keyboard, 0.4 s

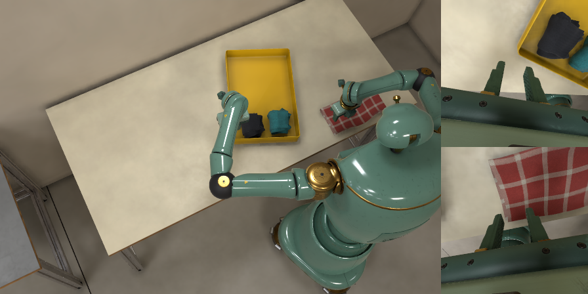R 552 1798 854, 2 100 0, 89 -2 46, 38. L 103 1717 756, 0 100 0, 95 0 30, 33. Base. Camera 2679, 3 93 37, 100 -3 0

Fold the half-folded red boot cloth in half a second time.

R> a5 f58 s12 i1 e1 l2
